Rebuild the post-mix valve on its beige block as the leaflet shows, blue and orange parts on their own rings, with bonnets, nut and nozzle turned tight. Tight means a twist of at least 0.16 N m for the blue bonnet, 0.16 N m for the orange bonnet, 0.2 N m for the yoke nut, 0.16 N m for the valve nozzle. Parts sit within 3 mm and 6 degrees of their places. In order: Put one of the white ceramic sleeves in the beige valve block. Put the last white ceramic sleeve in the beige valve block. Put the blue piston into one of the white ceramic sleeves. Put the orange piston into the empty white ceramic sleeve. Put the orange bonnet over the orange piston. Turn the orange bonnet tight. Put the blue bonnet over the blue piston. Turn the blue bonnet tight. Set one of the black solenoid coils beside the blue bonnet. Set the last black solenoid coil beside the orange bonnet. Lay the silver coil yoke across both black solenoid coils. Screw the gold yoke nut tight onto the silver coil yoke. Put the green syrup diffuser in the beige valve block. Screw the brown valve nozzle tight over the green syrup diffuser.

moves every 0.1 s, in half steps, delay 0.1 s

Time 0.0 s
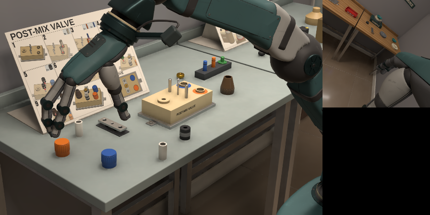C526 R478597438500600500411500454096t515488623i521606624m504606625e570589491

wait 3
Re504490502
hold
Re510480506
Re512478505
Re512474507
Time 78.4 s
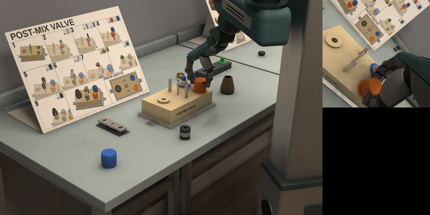C526 R537660630512599510422503562039t515520624i521574626m504576625e542521626

R502502494533456486500t501519495i499488497m500494498
R502502500512486495500t502528491i499483495m500491498
R498500504498502500500i499482495
R498500504492510502500t500527491i499480494m500492498
R498498508479528511500
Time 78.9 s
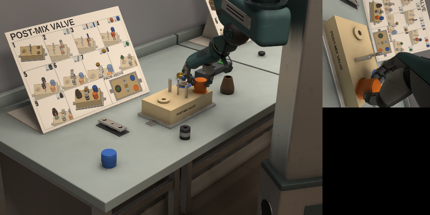C526 R537661630514591538406500534029t517526624i521570625m504572624e539528626

R499498512465548518500
R501498514461560524500
R503498512463564528500
R505498512468566532500
R506498510470566536500
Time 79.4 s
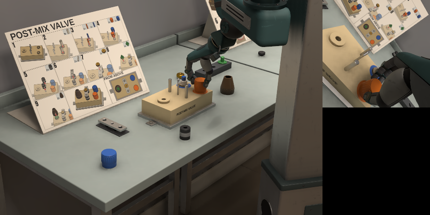C526 R537661630507599509426499567029t516526624i521569625m504571624e542523627

R508498508474566537500
R510498508480562537500
R508500506487540527500
R506498502495518512500
hold
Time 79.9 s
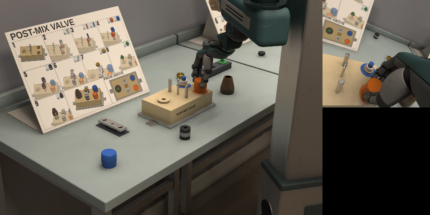C526 R537661631477597493468500595029t517526624i521569625m504571624e546526631

R504498502t499527490i499482494
R504498502500500500500t499521493i499486496m501495499
R502498502500494496500t499507498i500495499m500498500
R502498502503484488500t500499500i500501500m500501500
R498498498513460473500t499497500i500503500m500503500
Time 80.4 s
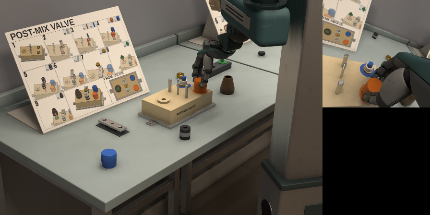C526 R537661631478597493467499594030t518525624i521569625m504571624e546526631

R494498494524434461500i499503500m500504500
R492498492536418454500m500502500
R494502490544412456500t498499500i500499500m500498501
R495502488548418464500t498504500i500497500m500500501
R497504488545434474500t499510498i500494499m500499500
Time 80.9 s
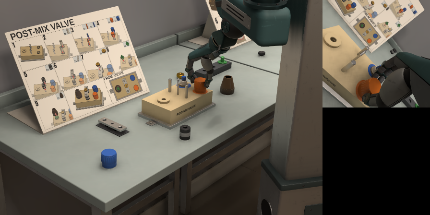C526 R537661631512597520416499555036t516522624i521572625m504573624e541525626

R500502492529460485500t501519495i500488497m500496499
R500502498510486496500t502528491i499482495m500493498
R498500502498502500500t501527491i499482495m501493498
R498498504492510504500t501528491i499481495m501492498
R498498508479528511500
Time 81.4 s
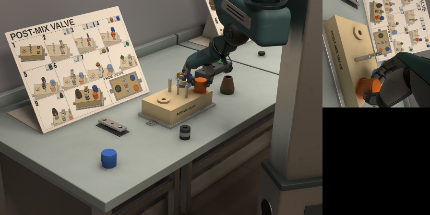C526 R537661630514591538406500534030t517526624i521570625m504572624e539528626

R498496510465548518500
R501496512459560524500m500493498
R503498512463564528500
R504498510468566532500
R506498510472568535500
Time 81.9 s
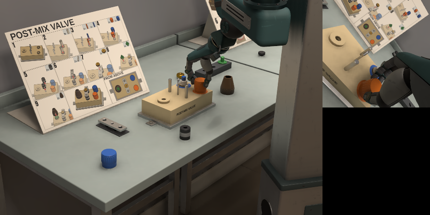C526 R537661630507599509426500567029t516526624i521569625m504572624e542523627

R508498508474566537500
R508498508480562537500
R506498506487540527500t501526491
R504498504
Ri499483495m500494499
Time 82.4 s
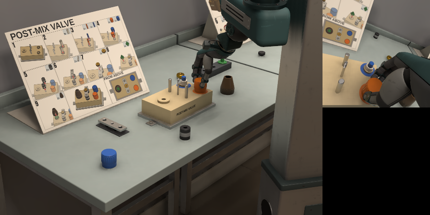C526 R537661631477597493468500595029t517526624i522569625m504571624e546526631

hold
Rt500520494i499488496m500496499
R502498502500496496500t500507499i499496499m500498500
R500498502503484488500t500499500i500501500m500501500
R496496498515458473500t499497500i500503500m500503500
